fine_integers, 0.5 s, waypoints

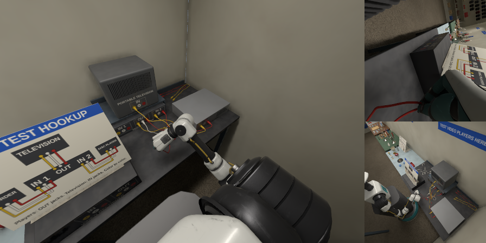R 416 -175 102, 55 11 -83, -21 98 0, 0, tips 15 43 125, 17 52 126, 7 45 63, -10 43 56, -22 42 51. Base. Head -38 45. Camera 66 -54 668, 53 -43 -73, -62 -79 1
41636,-17533,10212,-2684,25379,787,0,1507,4289,12537,1666,5191,12576,657,4521,6258,-1043,4335,5568,-2181,4177,5116,0,0,0,-6668,7897

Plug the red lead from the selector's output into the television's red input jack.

40750,-17922,9272,-2682,25385,801,0,1684,6297,11770,2042,3128,11674,658,4491,6317,-1066,4372,5536,-2110,4089,5158,6,-3,-6,-6565,7916
